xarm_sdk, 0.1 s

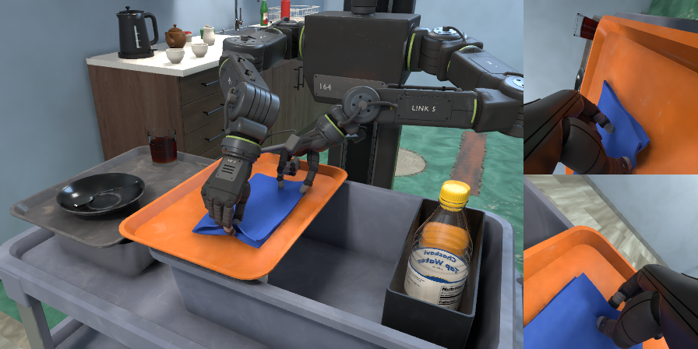R 710 3 915, -4 -4 -100, 100 4 -4, 0, tips 14 33 102, 15 46 103, 6 36 55, -8 34 50, -18 33 45. L 527 26 917, 50 0 -86, 0 100 -1, 20, tips 13 -16 104, 12 -62 105, 5 -37 62, -8 -34 55, -17 -33 50. Camera 1193 320 1291, -79 -43 -43, -48 88 0
right.set_servo_cartesian([710.0, 2.8, 915.3, -177.9, 2.0, 92.2])
right.set_gripper_position(0)
right.move_thumb(14.0, 32.5, 102.3)
right.move_index(14.7, 45.9, 102.8)
right.move_middle(5.7, 36.4, 55.1)
right.move_ring(-8.4, 33.7, 49.7)
right.move_little(-17.5, 32.5, 45.0)
left.set_servo_cartesian([527.2, 26.1, 917.1, -179.6, 30.2, -179.6])
left.set_gripper_position(215)
left.move_thumb(12.8, -16.4, 104.3)
left.move_index(12.3, -62.1, 105.4)
left.move_middle(5.3, -36.7, 62.3)
left.move_ring(-8.0, -34.1, 55.4)
left.move_little(-17.4, -33.0, 49.9)

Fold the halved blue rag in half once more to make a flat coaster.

right.set_servo_cartesian([707.5, 3.2, 914.3, -177.8, 2.0, 92.3])
right.move_thumb(14.3, 46.7, 97.0)
right.move_index(16.7, 32.9, 97.8)
right.move_middle(5.7, 37.4, 53.1)
right.move_ring(-8.4, 34.8, 48.3)
right.move_little(-17.5, 33.5, 43.5)
left.set_servo_cartesian([527.7, 26.1, 916.3, -179.6, 30.2, -179.6])
left.set_gripper_position(212)
left.move_thumb(14.1, -16.4, 104.4)
left.move_index(12.1, -62.0, 105.4)
left.move_middle(5.3, -36.7, 62.1)
left.move_little(-17.2, -33.0, 50.0)
